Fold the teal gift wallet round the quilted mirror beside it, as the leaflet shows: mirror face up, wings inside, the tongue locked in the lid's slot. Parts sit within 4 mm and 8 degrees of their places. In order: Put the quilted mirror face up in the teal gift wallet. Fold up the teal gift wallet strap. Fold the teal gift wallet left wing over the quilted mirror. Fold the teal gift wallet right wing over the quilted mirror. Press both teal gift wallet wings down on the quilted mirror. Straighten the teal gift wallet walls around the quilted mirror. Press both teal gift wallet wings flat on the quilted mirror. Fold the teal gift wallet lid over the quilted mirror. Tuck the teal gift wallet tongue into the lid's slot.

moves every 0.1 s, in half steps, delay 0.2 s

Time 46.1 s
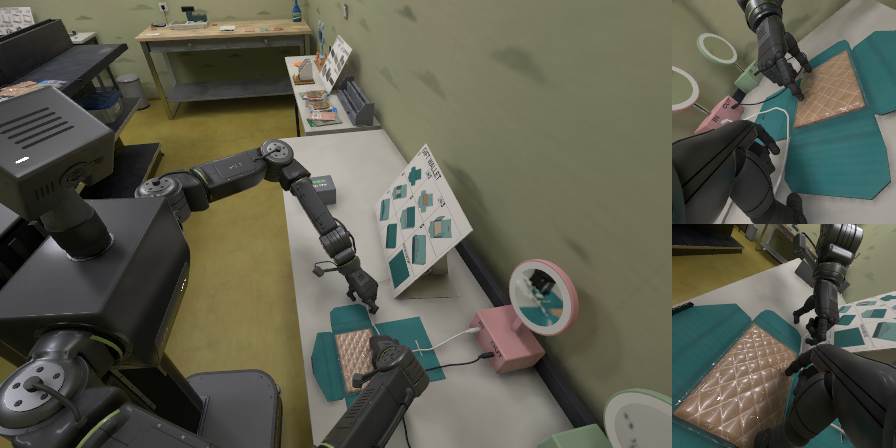C542 R520684335495600500494500600048t512499604i512581605m505537563r492534556l482533550e475622262 L515688375507599492429510570032t513491591i513430591m505464563r492466555l482467550e454615448

Ri500498500 L506504483
hold
Ri501498500
L503494492
L503486492499500498500t502497500
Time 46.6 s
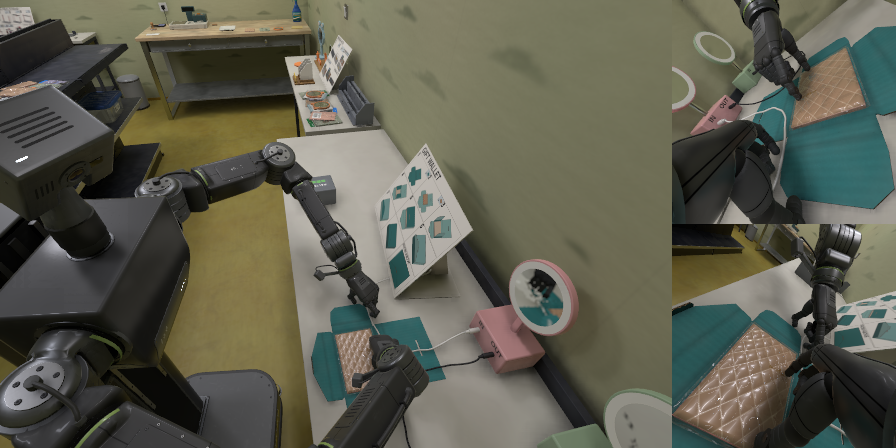C542 R519684335496600500494500600048t512498604i512581604m505537563r492534556l482533550e475622262 L516688374507599493429510570034t511493591i513430591m505464563r492466555l482467550e456616447

Rt501511500 L503476490496500495500
L502468489492500490500t503496499
Ri500500501 L503464486486500486500
L502462482483500485500t503495498
L502462478481500484500t504494498
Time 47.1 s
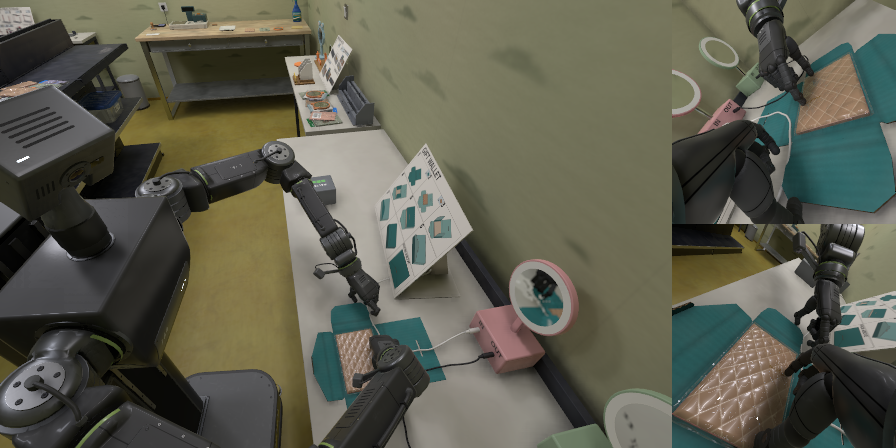C542 R520684335496600500494500600047t512500604i513580604m505537563r492534556l482533550e475622262 L516684373511599490430515570034t511494592i513430591m505464563r492466555l482467550e454616449

L501462476480500482500
L503466469479500480500t505495498
L504472466479500478500
Rt501507501 L504478460479500478500t504498499
Ri501500499 L505484457479500480500
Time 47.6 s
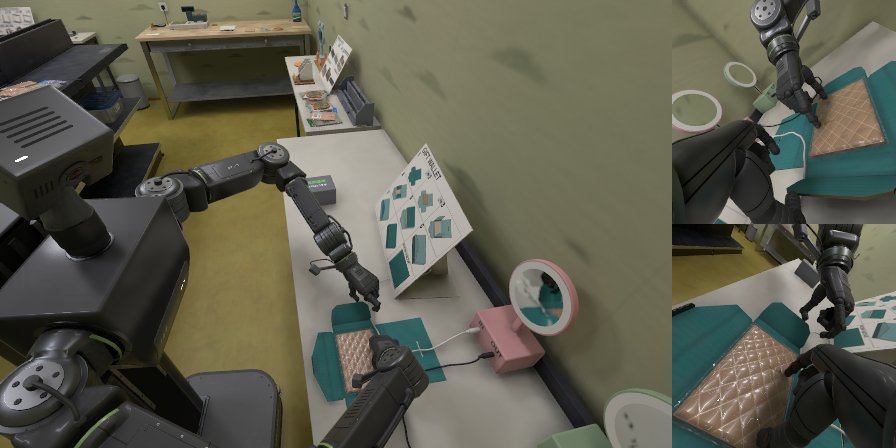C542 R520684335496600500494500600045t511502604i512581605m505537563r492534556l482533550e475622262 L517676369522595478433531567029t513488590i513430591m505464563r492466555l482467550e450620452

L507494457481500484500t502502500
L509502456484498487500
Ri499500500 L509510458490498491500t500504501
L510516464496498495500t499505501
Rt500506501 L512526493509500507500
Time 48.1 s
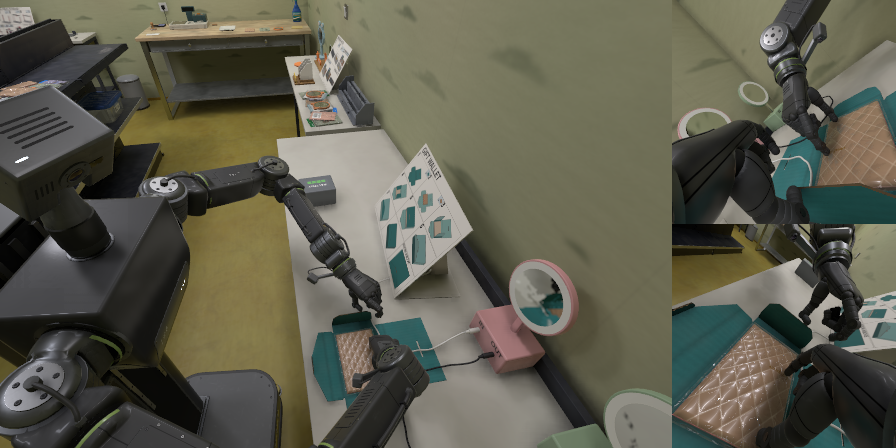C542 R520684335496600500494500600045t512502604i513581604m505537563r492534556l482533550e475622262 L518675360532589468437545563028t516488590i513430591m505464563r492466555l482467550e449631450

Rt500506501 L513536523521500520500t499503500
L517550534531500529500t499502500e547418477
L520556529532500533500t498501500e558412461
L519552516528500528500e552432456
L513540506521500520500
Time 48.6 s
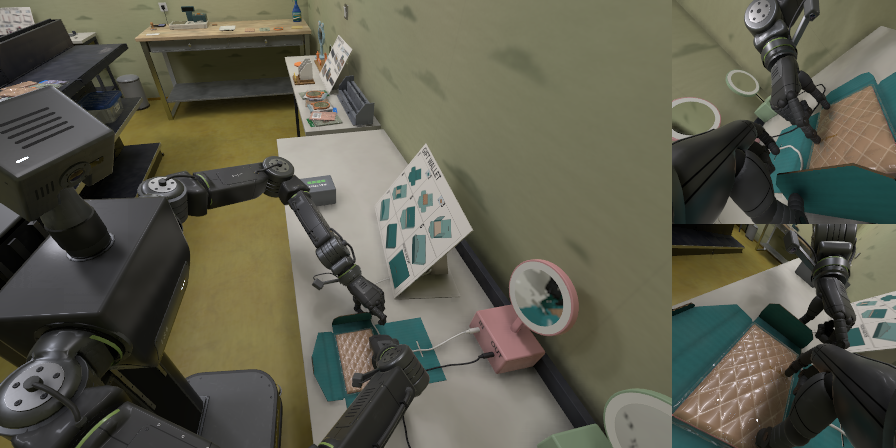C542 R520684335496600499494500600045t512501604i512580604m505537563r492534556l482533550e475622262 L520681362523594476433533567033t514492591i513430591m505464563r492466555l482467550e453627447

Rt500506501 L509524495
L506512487t500499500
hold
hold
Rt500505500 L502496495
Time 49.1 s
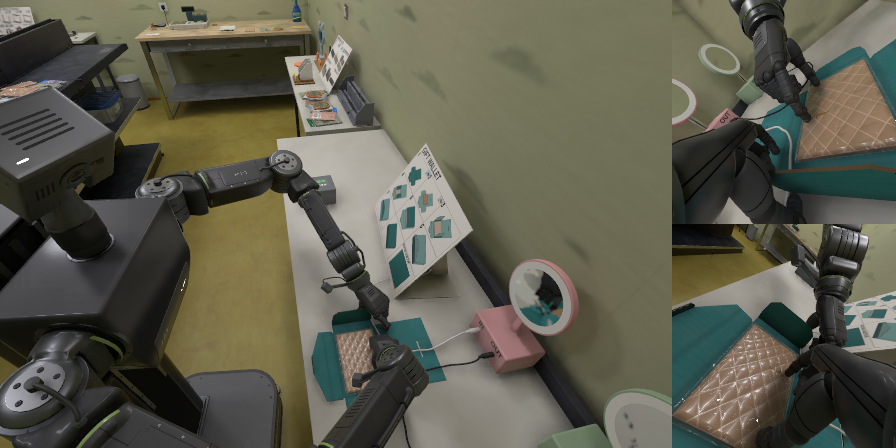C542 R520684335496600499494500600045t512501604i512580604m505537563r492534556l482533550e475622262 L522688362512598487431518570032t512492591i513430591m505464563r492466555l482467550e461619440

L502488495
L503484492t500499500
Rt500505501 L503484490
Ri500501500 L501484487499500498500
L502482484496500495500t501498499
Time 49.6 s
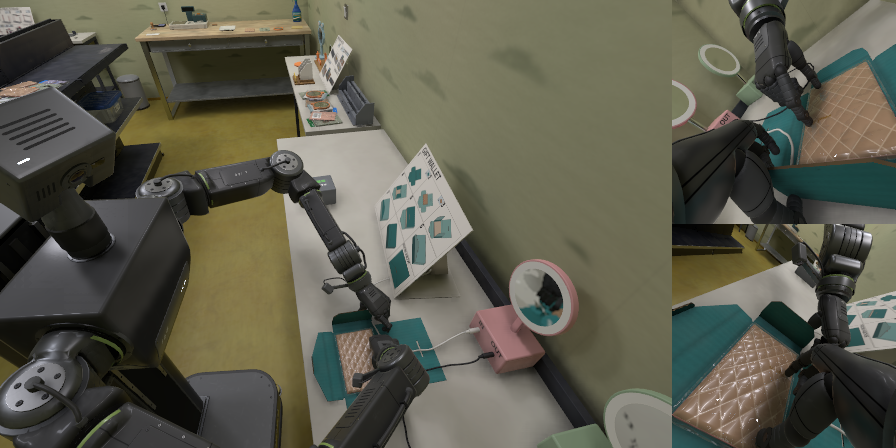C542 R520684335496600500494500600045t512501604i512580604m505537563r492534556l482533550e475622262 L523686361512598487431518570033t512492592i513430591m505464563r492466555l482467550e462618439

L504482481492500490500
L505486479489500487500t502498499
L504490477486500486500
L504494477487498488500t503498499
L504500481490498491500
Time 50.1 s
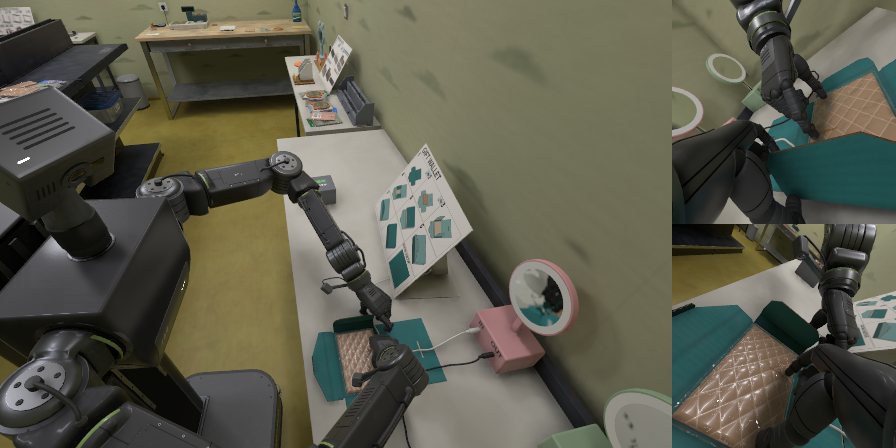C542 R520684335496600500494500600047t511500604i512581604m505537563r492534556l482533550e475622262 L523683359517597483432524569032t512492591i513430591m505464563r492466555l482467550e461619440

L501502491493500494500t502499500
L494500517493502494500
L485496538493504494500t500501500
L485496540
L489496526t500502500
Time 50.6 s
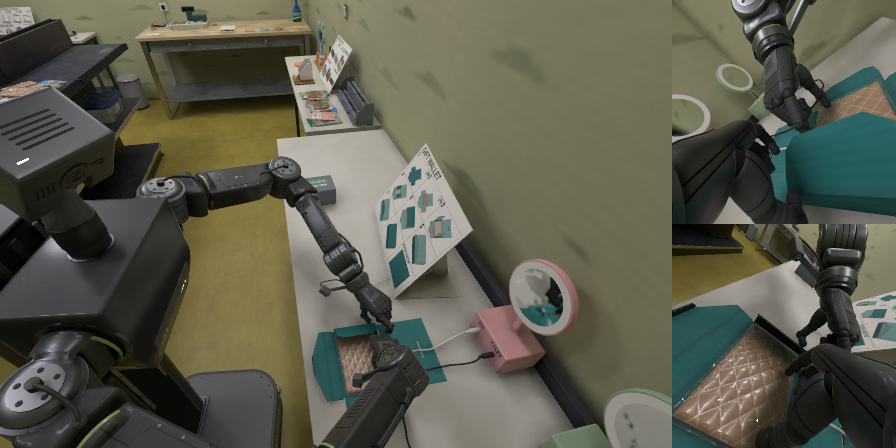C542 R520684335495600500494500600046t512501604i512581604m505537563r492534556l482533550e475622262 L523682359522595477434532568030t514489591i513430591m505464563r492466555l482467550e458624443

Lt499501500
L499500503499500498500
hold
hold
hold
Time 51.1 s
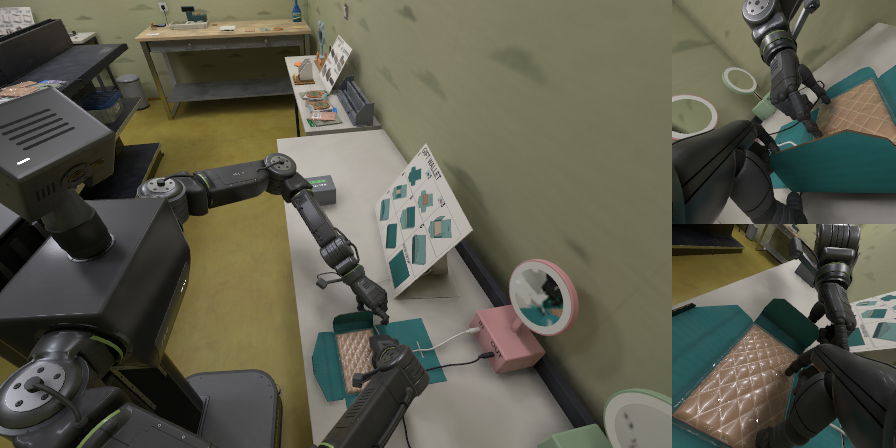C542 R520684335496600500494500600046t511501604i512581604m505537563r492534556l482533550e475622262 L522681362524594476435534568031t513491591i513430591m505464563r492466555l482467550e455624446

R502488489504508500500t501503499i501497497 L493464498506504504500
R508464476504518500500t501504494i500491490 L486430497510508509500e521398492
R514458452508528499500t501507487i500490487 L478404481516510513500
R514462430507534497500t502516494i501487501m500500499r500500499l500500499 L466402462518512514500
R514482413509538495500t502524494i503478496m500500497r500500497l500500498e461488427 L458426435519512516500
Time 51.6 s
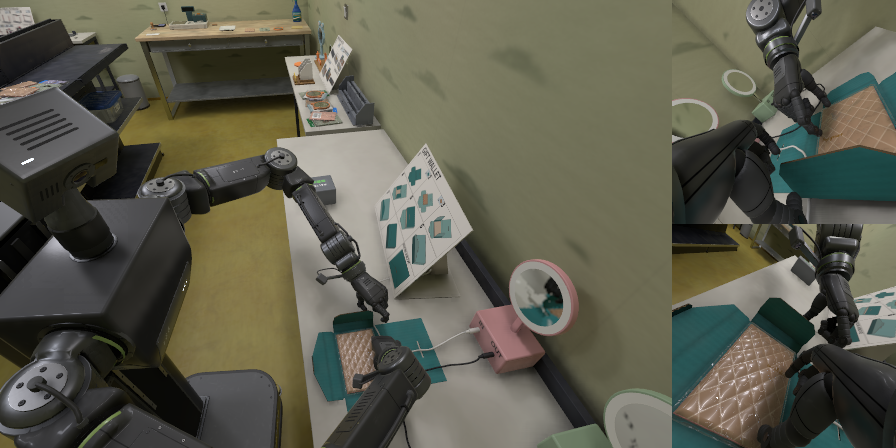C542 R521681333495600501501499600036t513506599i512572596m505537563r492534556l482533550e474620258 L521674362520595478436530571031t513491591i513430591m505464563r492466555l482467550e457614446

R515498406509540495500t500497497i500500496m500499500r500500501l501500500e457492429 L457460418519512516500
R518514407508540493500t499491495i499508494m500500501r500500501 L463512416519514516500
R520524413506540493500t499492497i499503497l500500501 L474558427518514514500
R521534421506540493500t500502498i500498499 L480592450518514514500
R519538433506538493500t500499499i500501499 L487606471518512512500
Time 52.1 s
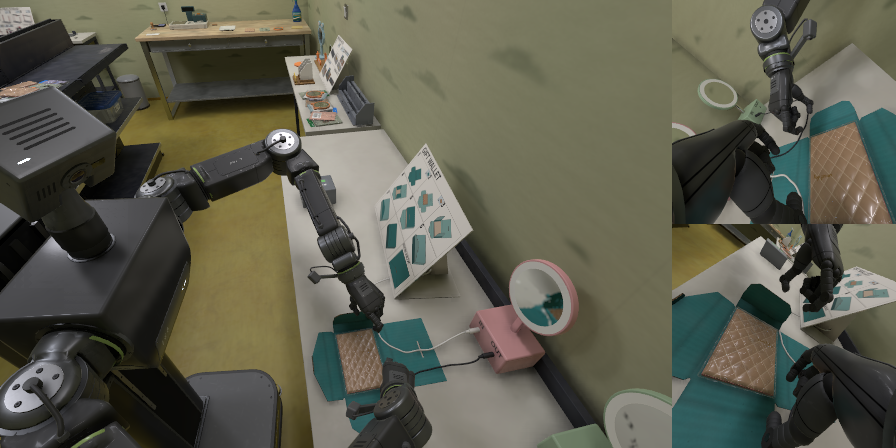C542 R524679317500600507524493597028t513512592i513567592m505537562r492534555l483533550e467618246 L514667349510599488439515578031t513491591i513430591m505464563r492466555l482467550e463602437

R514530452505528496500t500496500i499507500 L490590487513508510500
L493568494
Ri500503500 L495548498e511526483
R497502499499502498500 L496536500e506518487
L496524500
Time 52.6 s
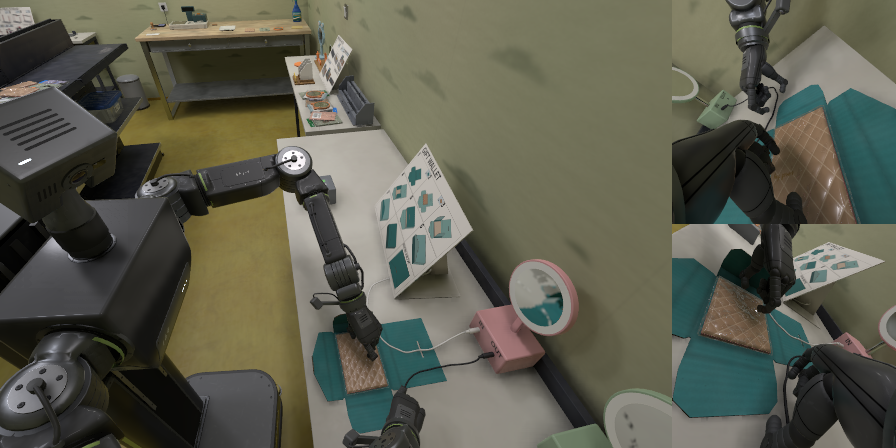C542 R528685306504599510543489590031t513510591i513570592m505537563r492534555l482533550e461621239 L512685344502600497444503583031t513491591i513430591m505464563r492466555l482467550e469609426

hold
hold
R501500502 Lt501501501
Lt502502501
hold
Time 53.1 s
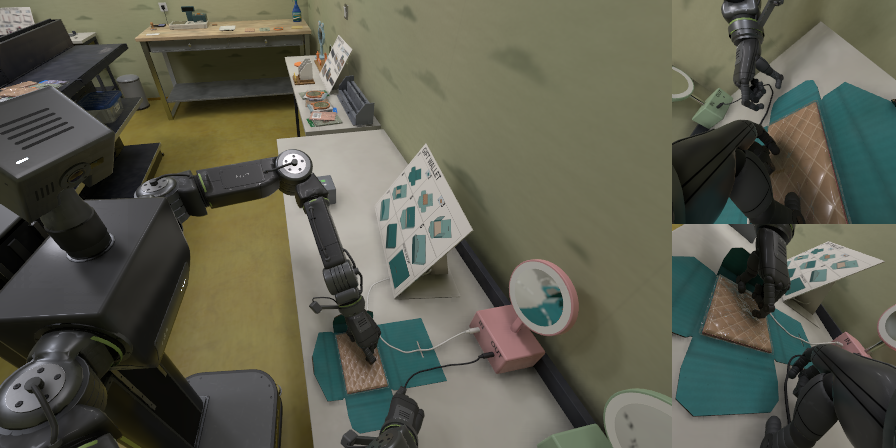C542 R528685306505599509543489590032t513509591i513570592m505537563r492534555l482533550e461621239 L512686344502600498444503583031t512490591i513430591m505464563r492466555l482467550e470609425

R501500502
R501512504 L499512503
R502522506
R503524507 Lt503502500
R501516508
R499508513
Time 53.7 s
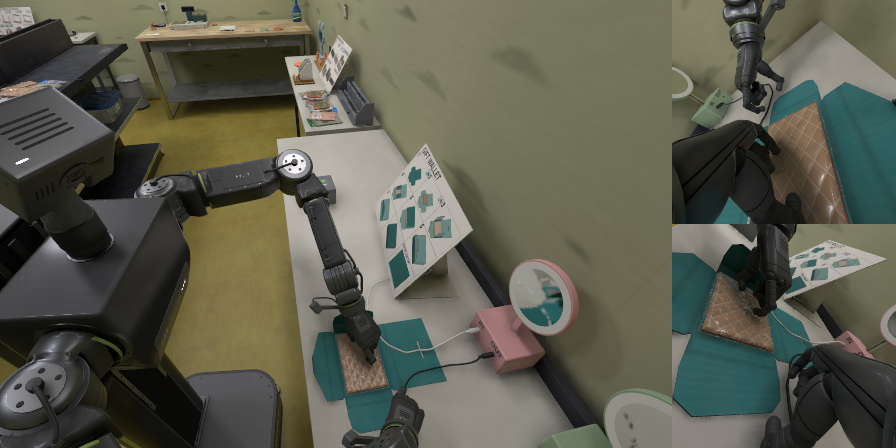C542 R528688307505599510543489590032t513509591i513570592m505537563r492534555l482533550e462622240 L512686344502600498444503583031t512491591i513430591m505464563r492466555l482467550e470609425

R496504517 Lt503502501
R495502515
R497500510t500499500
R498492507
R498484507 Lt503503501
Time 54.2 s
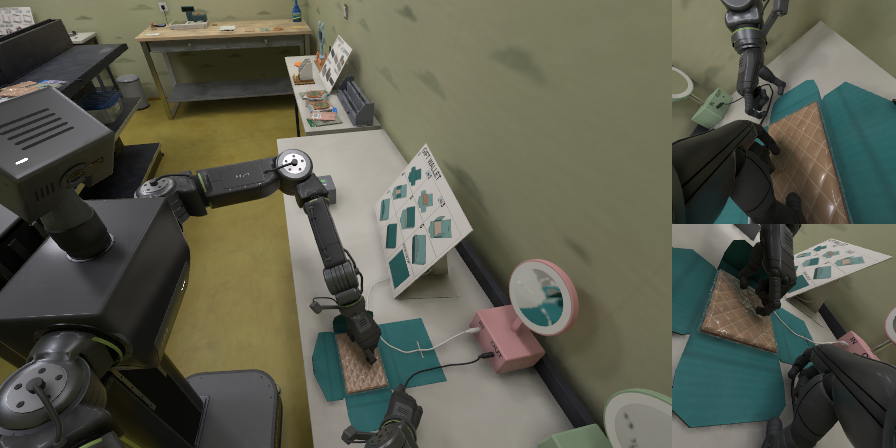C542 R528689309505599509543489590032t511509591i513570592m505537563r492534555l482533550e462623241 L512686344502600498444503583031t512491591i513430591m505464563r492466555l482467550e470609425

R498474507506500498500t502500500e498488494
R497468508511500496500
R497466510516500492500t503501499
R496464512520502490500 Lt503502500
R496462517522502489500t504502499
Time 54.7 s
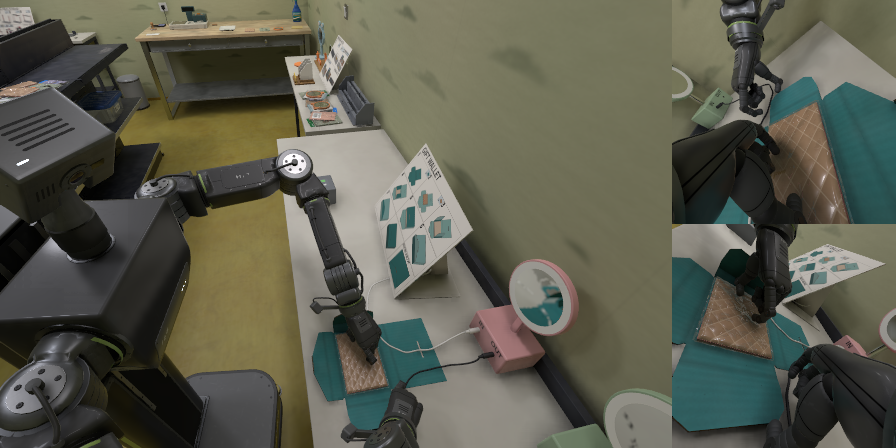C542 R528685310507599513543485589034t511507591i513570592m505537563r492534555l482533550e461621239 L512686344502600498444503583032t512492591i513430591m505464563r492466555l482467550e470609425

R493462522524500489500
R493464526525500488500t504503499 Lt504501500
R493466531527500487500
R493472537527500487500t504502500
R491478542527500487500
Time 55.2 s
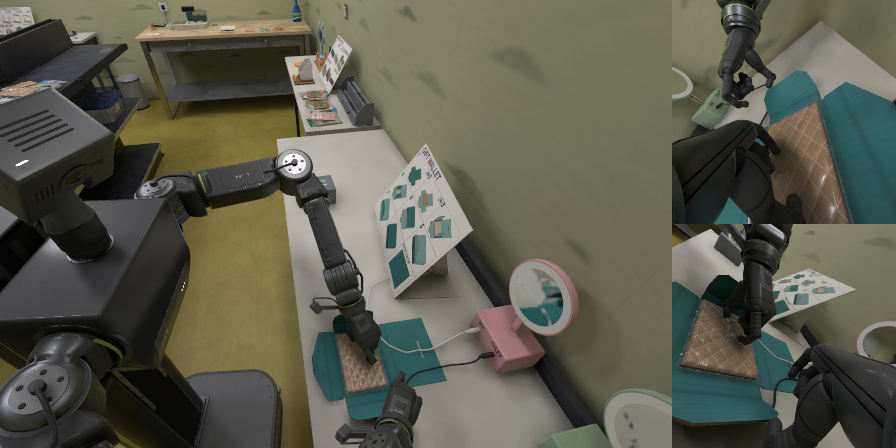C542 R527677314514595528541468586031t513510591i513570592m505537563r492534555l482533550e458624236 L512686344502600498444503583032t512491591i513430591m505464563r492466555l482467550e470609425

R492492546524500489500 Lt504502501
R491504549519502493500t502499500
R492514546t501498500
R498520539504500499500t499497500
R511530513489500504500t498496500e526492524
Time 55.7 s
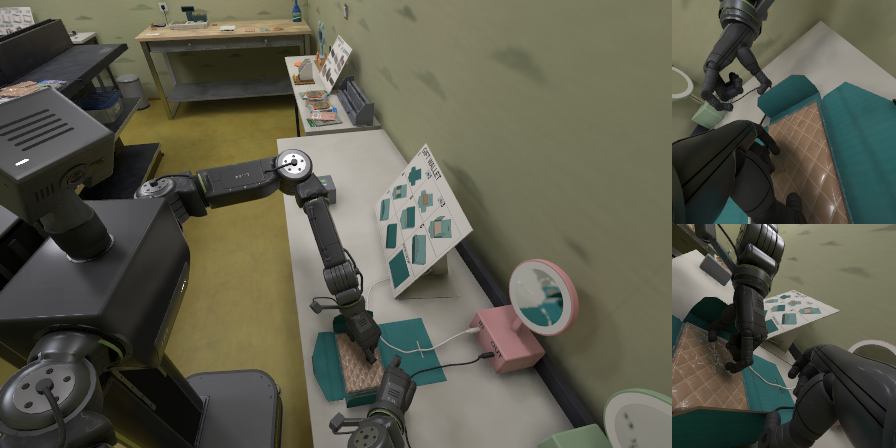C542 R526674322520589541539455580029t516512591i513570592m505537563r492534555l482533550e457629237 L512686344502600498444503583031t512491591i513430591m505464563r492466555l482467550e470609425

R524536489475500512500t498498500e534470527
R530546478462500519500t498498500e547458540
R529552480459500520500e550458547
R522548489463500516500
R512540498474502510500
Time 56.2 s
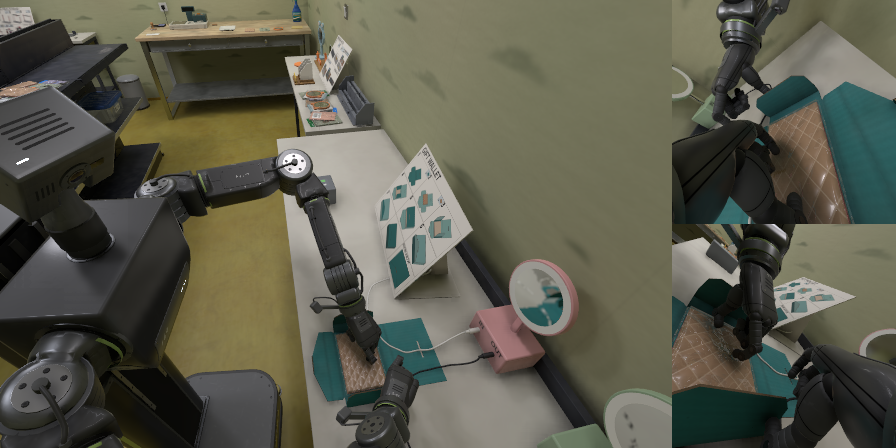C542 R529681322514594530541467585033t513508591i513570592m505537563r492534555l482533550e461627241 L512686344502600498444503583031t513491591i513430591m505464563r492466555l482467550e470609425

R503524507
R499514513493500503500t500501500
R497508514496500501500 Lt504503500
R497506510
R497500508
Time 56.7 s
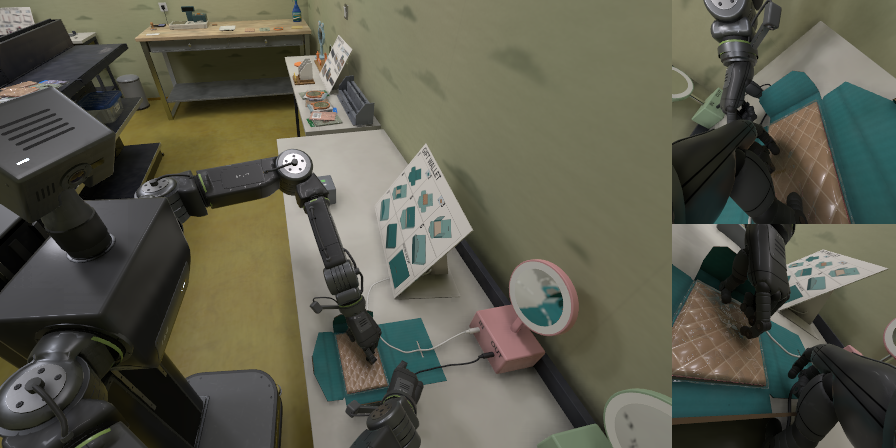C542 R531687322507598516543482589033t512508591i513570592m505537563r492534555l482533550e468622248 L512686344502600498444503583032t513491591i513430591m505464563r492466555l482467550e470609425

R495494508
R494488511 Lt503502500
R494486511t502501500
R494482513505500496500
R493482516509500495500t504502499
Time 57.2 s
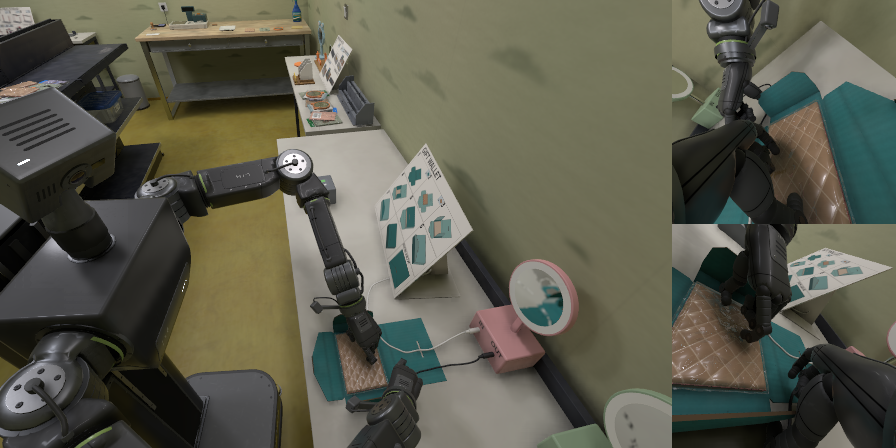C542 R531687323507599515543483589034t511508592i513570592m505537563r492534555l482533550e468621248 L512686344502600498444503583032t513491591i513430591m505464563r492466555l482467550e470609425

R493482520512500493500
R493486522516500492500
R491490527518500491500t505503499
R492494529518500491500t505502499
R493498526
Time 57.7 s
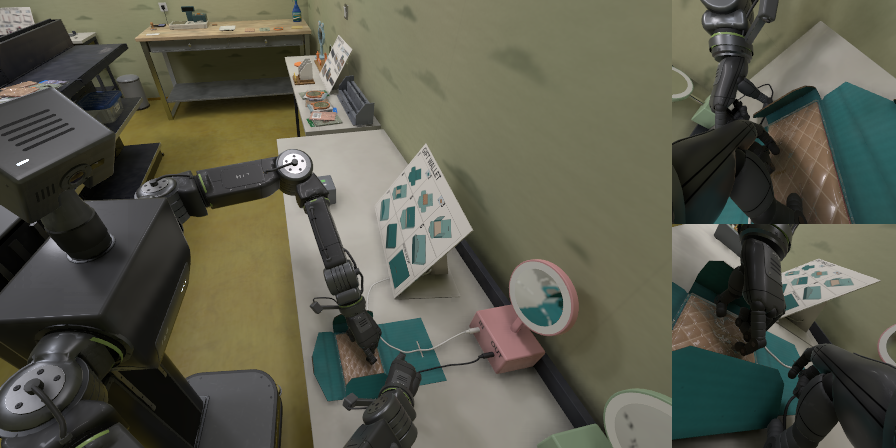C542 R530683325511597522542475588032t511509591i513570592m505537563r492534555l482533550e467622246 L512686344502600498444503583032t513491591i513430591m505464563r492466555l482467550e470609425

R496498512t504500500
R499492481507500497500 Lt503502501
R501488452509498496500t501499500
R500490451t500499500
Rt499499500
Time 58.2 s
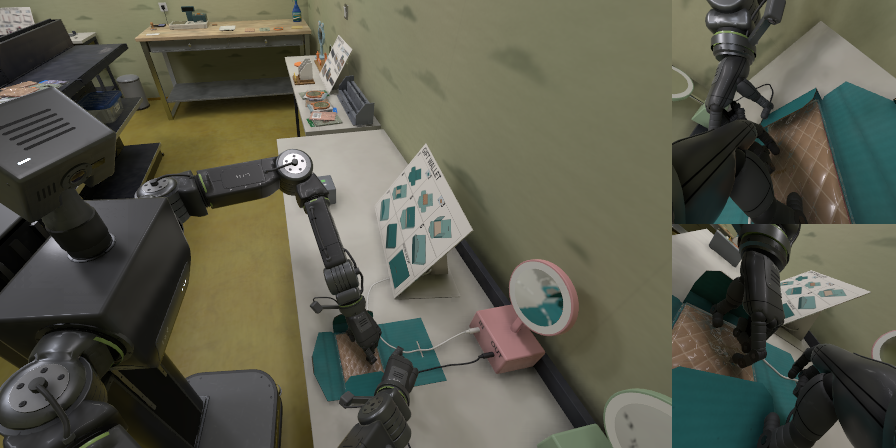C542 R529682326514595529541468586031t516510591i513570592m505537563r492534555l482533550e464626244 L512686344502600498444503583032t513491591i513430591m505464563r492466555l482467550e470609425

Rt498499500
Rt497499500
hold
hold
Lt502502500
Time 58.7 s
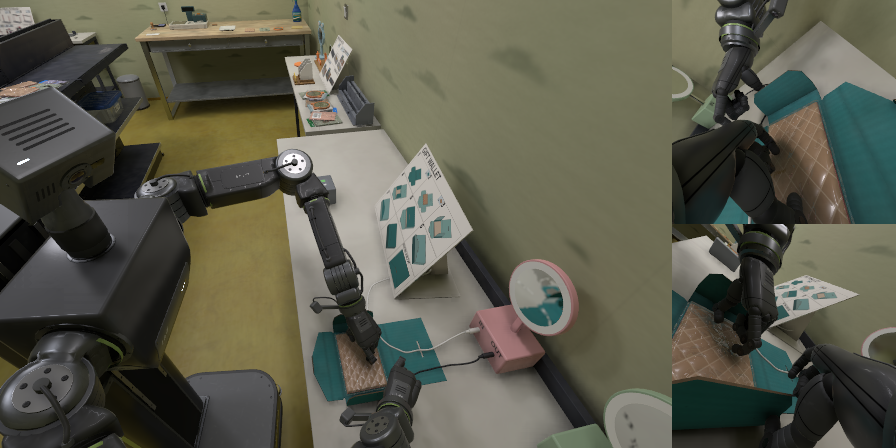C542 R530681322515594531539466585032t513509591i513570592m505537563r492534555l482533550e462628242 L512686344502600498444503583032t513491591i513430591m505464563r492466555l482467550e470609425

hold
hold
R500518504486500508500 Lt501502501
R501534508475502512500e534466532
R502542510471502513500 Lt502502501
R502536512476502509500
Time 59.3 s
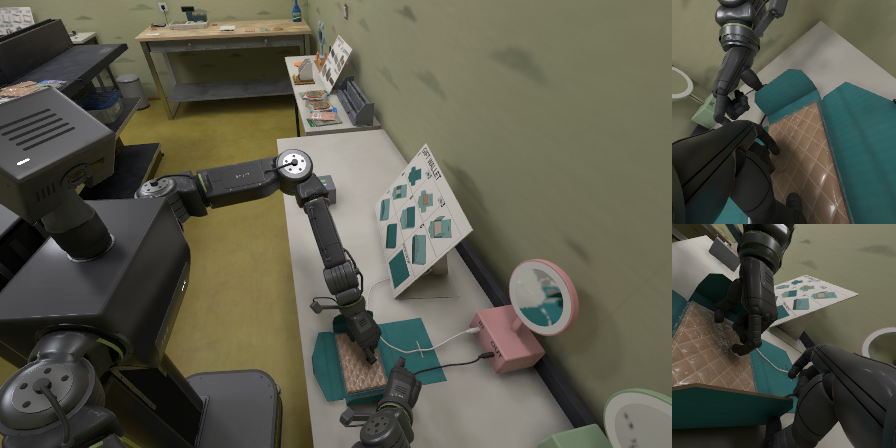C542 R529682322513595528540469586032t513509591i513570592m505537563r492534555l482533550e463626243 L512686344502600498444503583032t512491591i513430591m505464563r492466555l482467550e470609425

R500524511
R498512511493500503500
R496504512 Lt501502501
R496498512
R496492512502500499500
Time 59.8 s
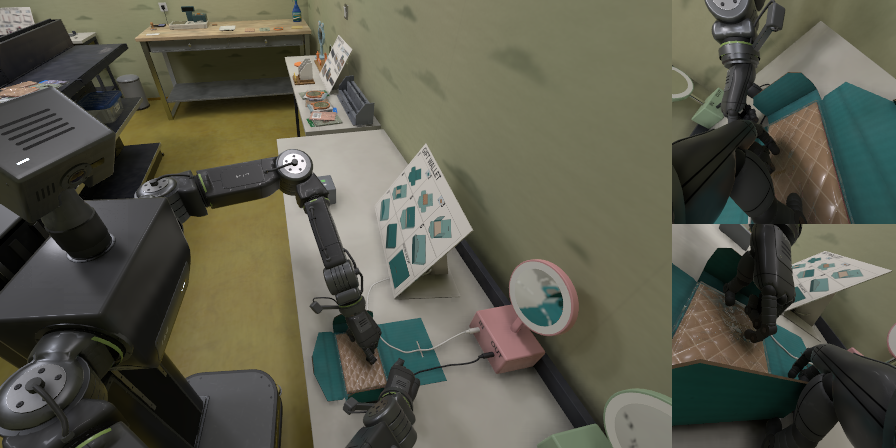C542 R529688323508598516542482589032t513509591i513570592m505537563r492534555l482533550e467623248 L512686344502600498444503583032t512491591i513430591m505464563r492466555l482467550e470609425

R498488511 Lt501502501
R498484511507500495500t501500500
R498484511509500495500 Lt500502501
R498484511510502494500
R497486514511502496500t501501500
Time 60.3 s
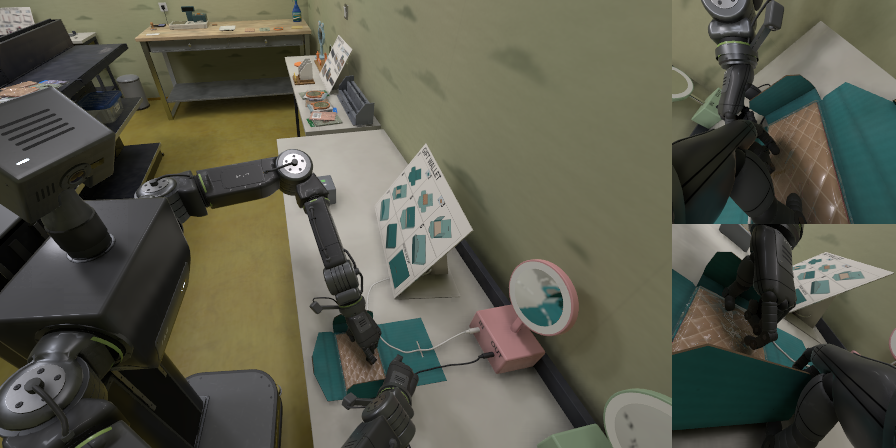C542 R529687325509598518542480589033t512508591i513570592m505537563r492534555l482533550e468622248 L512686344502600498444503583032t512491591i513430591m505464563r492466555l482467550e470609425

R497486514513500495500
R495488515515500494500 Lt500502501
hold
hold
R498498507 Lt500501501
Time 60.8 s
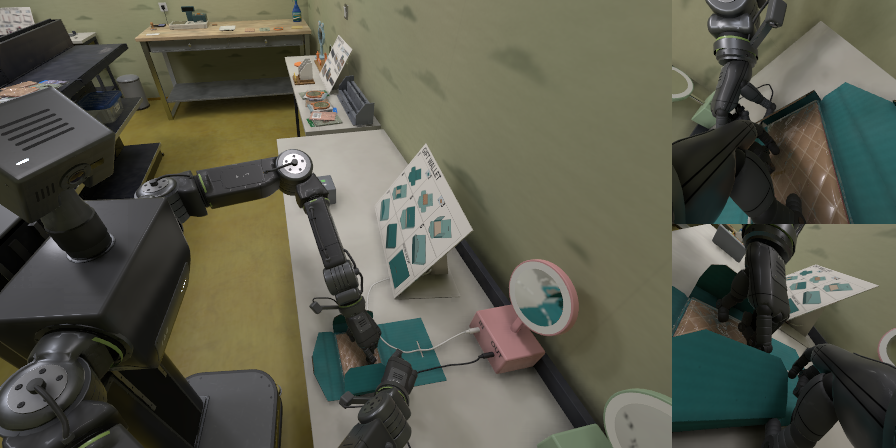C542 R529684327512596525541472587033t512508592i513570592m505537563r492534555l482533550e466624246 L512686344502600498444503583032t512491591i513430591m505464563r492466555l482467550e470609425

R501498502502500499500t502502499
R505494479504498499500
R509490456507496495500 Lt499501501
R508490454
R505494468
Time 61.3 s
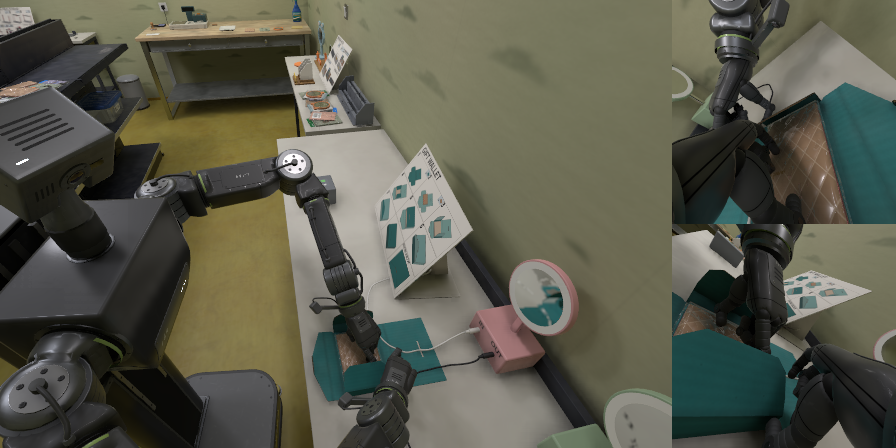C542 R529683327514595529540468586032t513509591i513570592m505537563r492534555l482533550e464627244 L512686344502600498444503583032t512491591i513430591m505464563r492466555l482467550e470609425

hold
Rt500499500
Rt499499500
hold
hold
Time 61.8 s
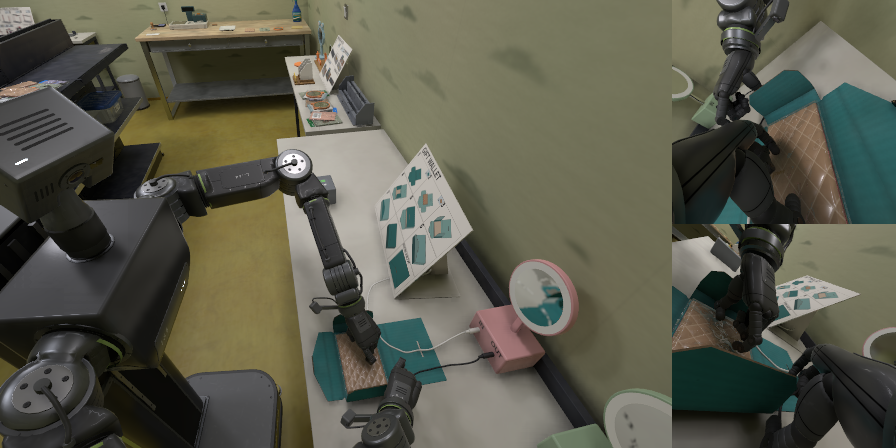C542 R530682322515594531539466586032t513509591i513570592m505537563r492534555l482533550e462629242 L512686344502600498444503583031t511491591i513430591m505464563r492466555l482467550e470609425

hold
R501500502
R501502504
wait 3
R539494506492502497500e526492529
R578492513486502492500e545484555
R614498522480504488500
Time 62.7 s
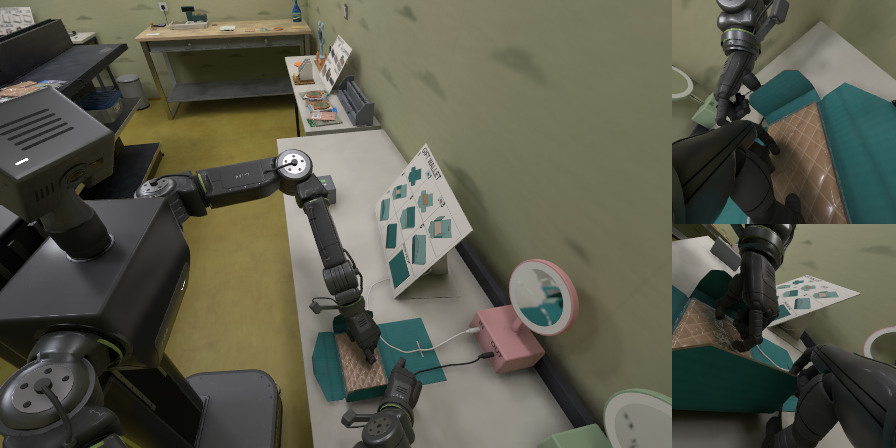C542 R531682322515594530539466586032t513509591i513570592m505537563r492534555l482533550e462629243 L511686344502600498444503583031t511491591i513430591m505464563r492466555l482467550e470609425

R626510531477504485500
R628520538476506483500
R621528541476506483500
R587530535482504488500
R548528524
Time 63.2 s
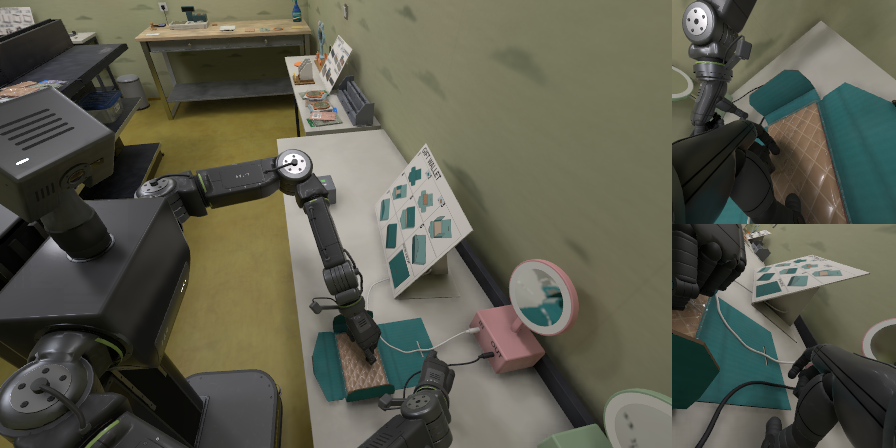C542 R554684327523596517538475589032t513509591i513570592m505537563r492534555l482533550e474630264 L512686344502600498444503583032t511491591i513430591m505464563r492466555l482467550e470609425

R517520515
R504510509497502497500
R497506514 Lt498502502
R496504519
R496504519
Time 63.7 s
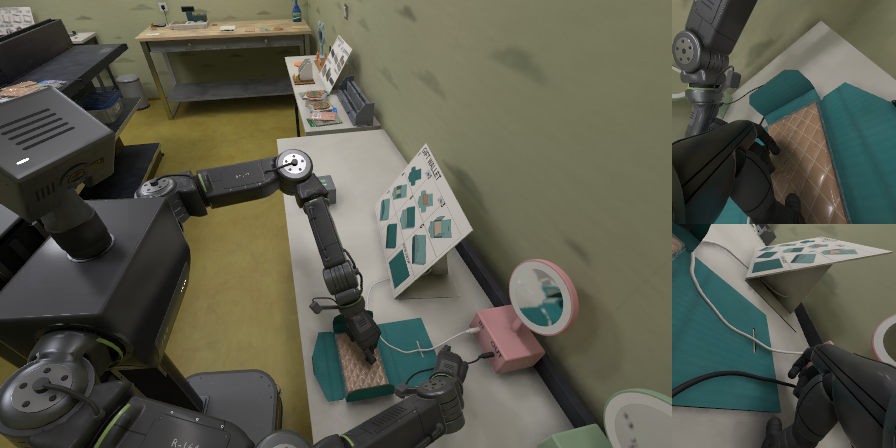C542 R560688330527596512538478590032t512509591i513570592m505537563r492534555l482533550e477632274 L511686344502600498444503583031t511491591i513430591m505464563r492466555l482467550e470609425

hold
Rt502500501 Lt499503502
R498502505502498499500
R496494506509496496500
R494484507519492493500t503500500
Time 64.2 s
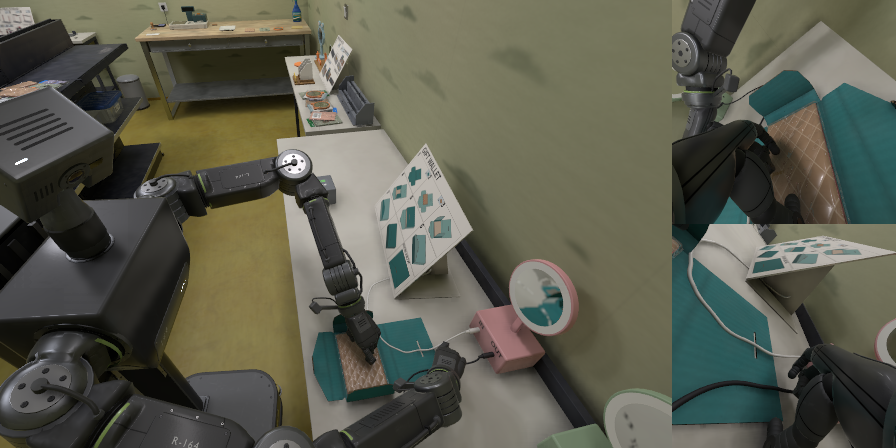C542 R560688332527596512538478590032t511509591i513570592m505537563r492534555l482533550e477632275 L511686344502600498444503583032t510491591i513430591m505464563r492466555l482467550e470609425

R494474507525492488500
R491464504531492486500
R487452501533492485500
R485442499531494486500t504501499e482518458
R480436497527494487500t505501499e482508453 Lt499501501
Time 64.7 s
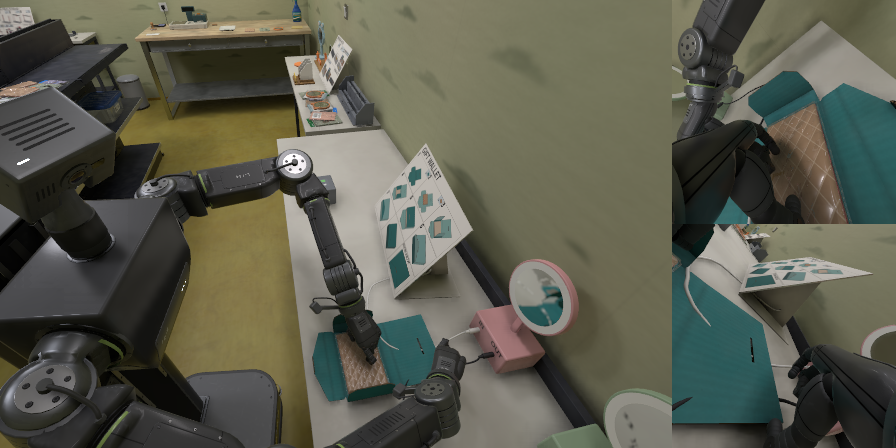C542 R559683333532591527532462587033t511508592i513570592m505537563r492534555l482533550e474636270 L512686344502600498444503583032t511492591i513430591m505464563r492466555l482467550e470609425

R477434496524496489500e480500450
R470438494519496493500
R468442495
R464446497508498499500t504500500
R465454499 Lt500500502
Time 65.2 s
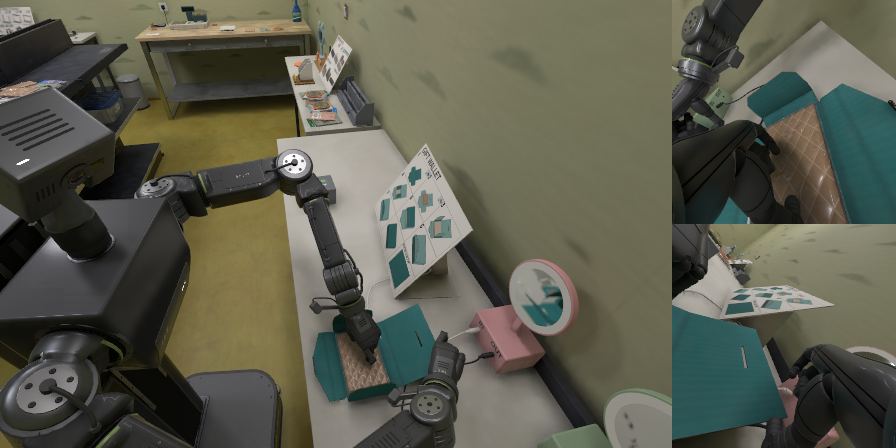C542 R555671332537583541526448581032t513509591i513570592m505537563r492534555l482533550e471636260 L512686344502600498444503583032t510492591i513430591m505464563r492466555l482467550e470609425

R481476496500500504500
R502498493496502506500
R517514483492500512500
R519520471491500514500t501500500
R515516473492498514500
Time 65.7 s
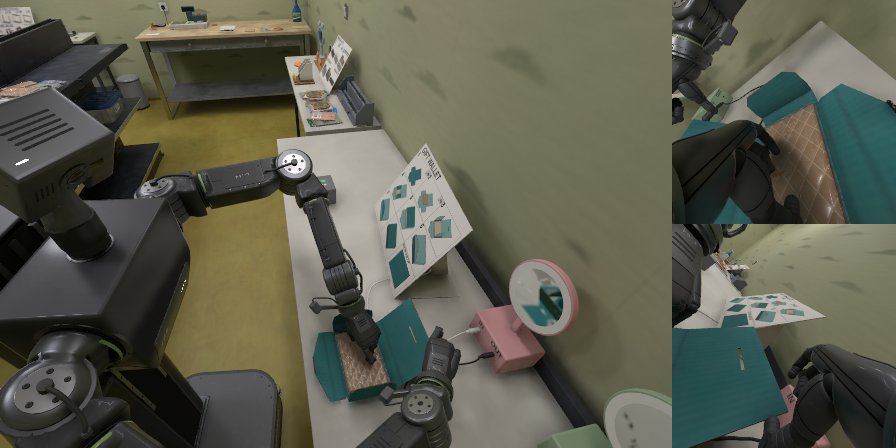C542 R552666331536584541527448581032t515509591i513570592m505537563r492534555l482533550e469633255 L511686344502600498444503583032t510491591i513430591m505464563r492466555l482467550e470609425

R508508482t498500500
Rt497500500
hold
hold
hold
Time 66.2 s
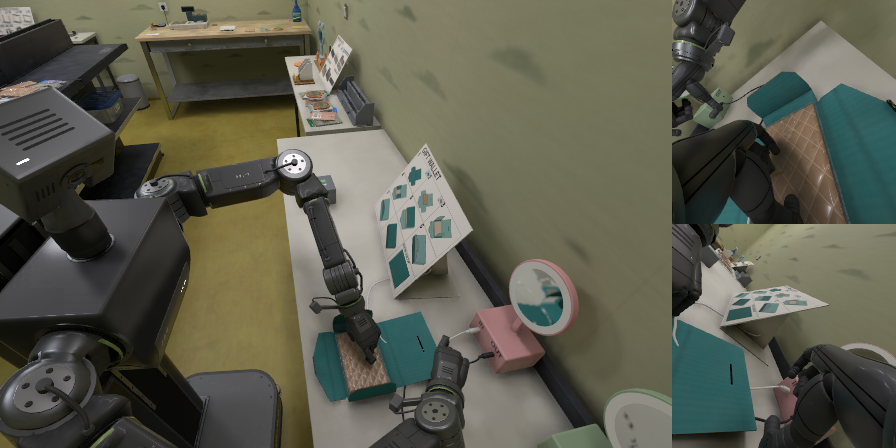C542 R554668328530587538529453583032t514509591i513570592m505537563r492534555l482533550e471632258 L512686344502600498444503583031t510491591i513430591m505464563r492466555l482467550e470609425

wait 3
R500502500 Lt501501502
hold
hold
R500500500
hold
hold
R484502491499498503500 L497492503502500493500t502508507i500494507
R468506484498496505500 L493472503507502484500t503512511i500489513
R455506479497494508500 L471458498509510473500t504517512i500485511
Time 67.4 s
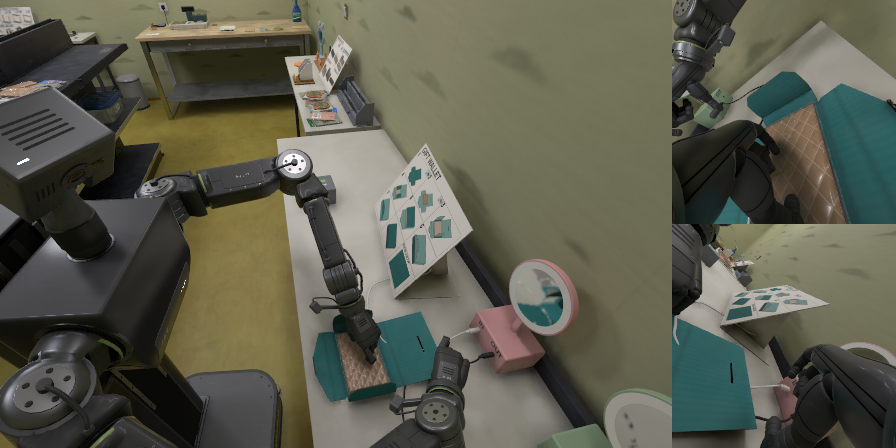C542 R554669327530587538529453584032t513509591i513570592m505537563r492534555l482533550e471632258 L512686344502600498444503583032t510491592i513429593m505464563r492466555l482467550e470609425

R449504479497492508500e481490462 L448452492508518465500t503518506i501487505
R445504479497490508500e482492464 L429450489505524457500t503510501
R441504480497490508500e479490463 L419450491504528455500t499504500i500498500
R440508483497490510500 L416456500503528454500
R443508486497492510500 L419460512503528454500
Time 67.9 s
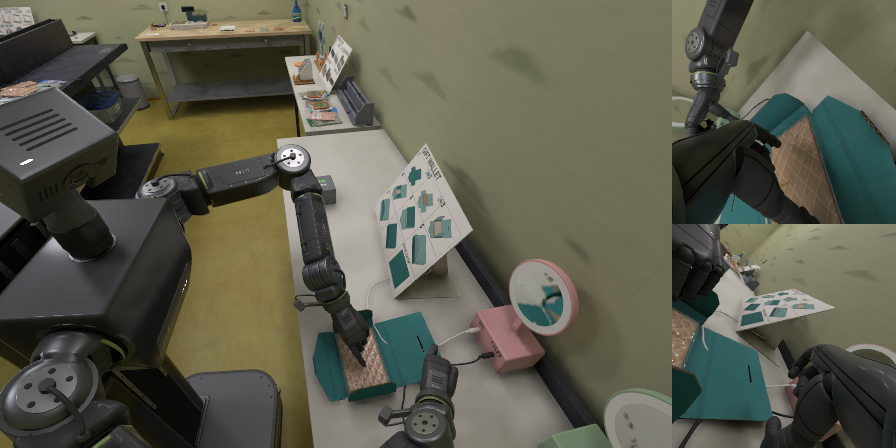C542 R545670323524590537527457586032t513509591i513570592m505537563r492534555l482533550e467630249 L503678343524597502455509589060t515510603i513411604m505464563r492466555l482467550e467609431

R442512488497492510500 L426466531503528454500
R441512493497490510500 L440472545504530455500
R440512495497490510500 L467484553506530455500
R442512499497490510500 L496494555506530455500
R443514503497492510500 L521506543506530455500
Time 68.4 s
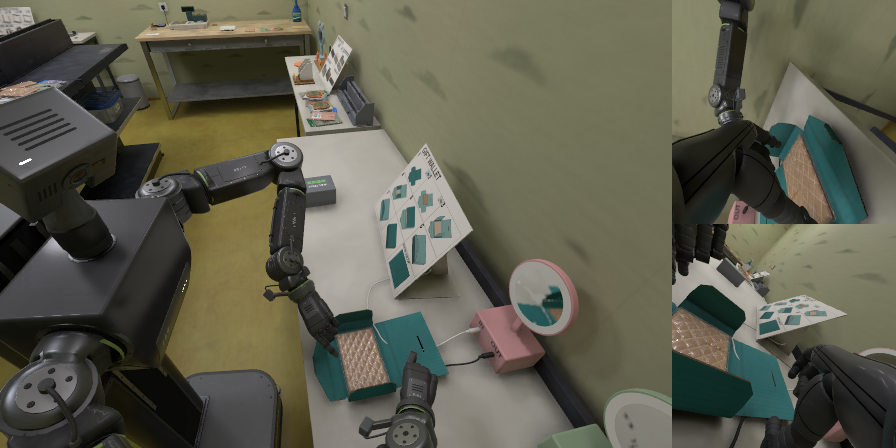C542 R534672320516592537525460588032t513509591i513570592m505537563r492534555l482533550e462630243 L492671348553585497477517596061t513511603i513411604m505464563r492466555l482467550e460613443

R447514508497492510500 L536510527505528457500
R460510518498494507500e499494496 L533510502505520468500e493520505
R473504530 L522506481e513514484
R482500541 L515504462e531506464
R484500547 L511502451
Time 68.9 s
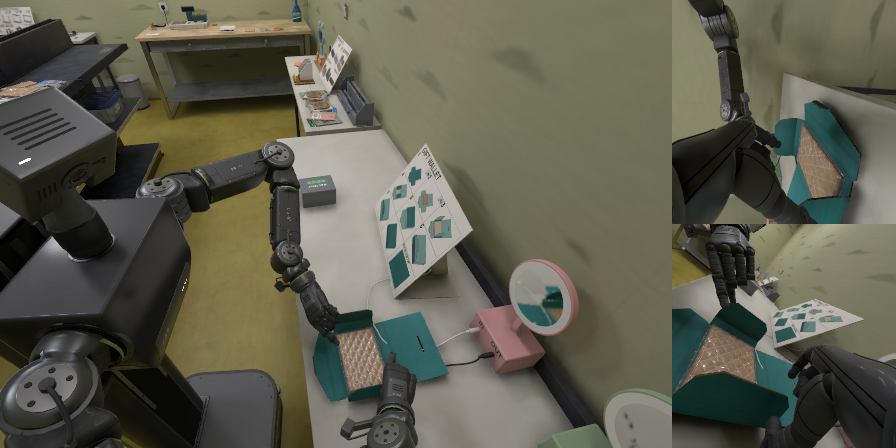C542 R525675322510593536523463590032t513509591i513570592m505537563r492534555l482533550e460629240 L497672352571569490497517598061t513511603i513411604m505464563r492466555l482467550e455617448

R486502548 L510506449
R488506546 L506512450
R490514540 L506520455503496501500
R490520536 L506528461507492502500
R492526529 L507532467513486501500
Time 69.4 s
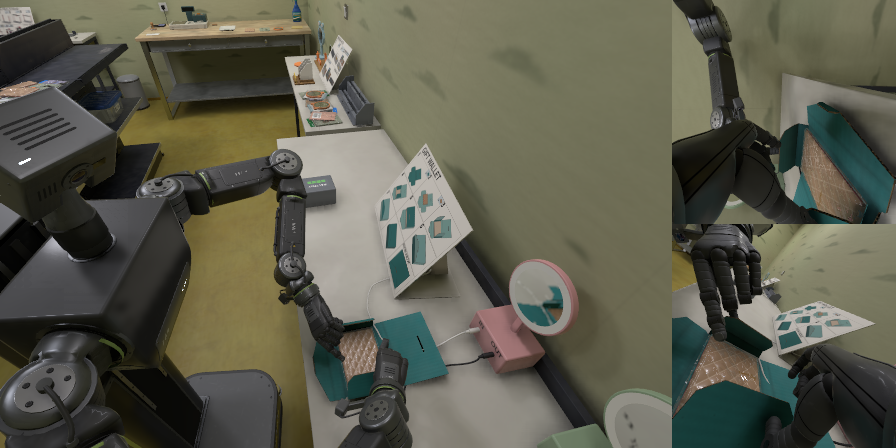C542 R522676330509593536523463590032t513509591i513570592m505537563r492534555l482533550e462629243 L499673344572569490498517599061t513511603i513411604m505464563r492466555l482467550e460618441

R490526525 L509534473519482504500
R494520517 L510532481523478504500
R500506506 L510528487523476504500
R527480487498504494500 L506518493518482502500e524492450
R561458470494510490500 L503510497t501499500
